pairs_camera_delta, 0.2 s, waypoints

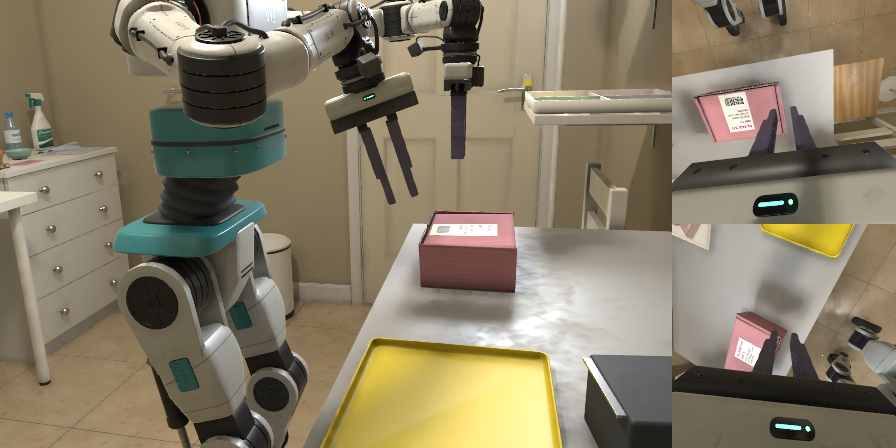R 99 -49 904, 34 91 24, -94 33 10, 24. L 237 -141 1148, 4 96 26, 26 -26 93, 25. Base. Camera 361, -4 -97 -26

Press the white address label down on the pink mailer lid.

done
